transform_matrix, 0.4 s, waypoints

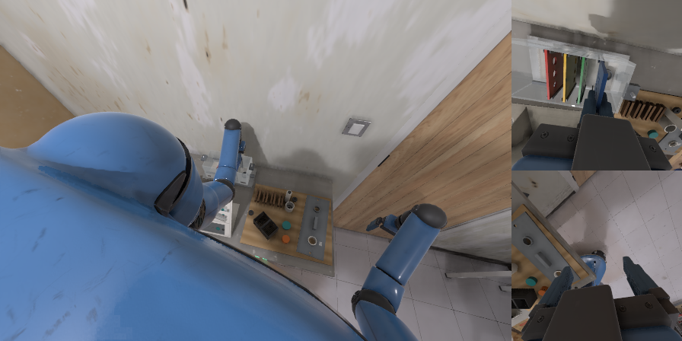R 547 -251 216, 0 0 -100, 0 -100 0, 94. L 506 504 185, 0 0 -100, 42 -91 0, 9. Base. Head 38 55. Camera 87 45 936, 45 35 -82, 62 -79 0
right matrix: 1.000 0.000 0.000 0.547 0.000 -1.000 0.000 -0.251 0.000 0.000 -1.000 0.216; gripper: 0.094
left matrix: 0.907 0.422 0.004 0.506 0.422 -0.907 0.001 0.504 0.004 0.000 -1.000 0.185; gripper: 0.009
base: 0.000 0.000 0.000
head: 0.663 0.960

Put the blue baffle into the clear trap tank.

left matrix: 0.907 0.421 0.006 0.507 0.421 -0.907 0.001 0.504 0.005 0.002 -1.000 0.176; gripper: 0.000
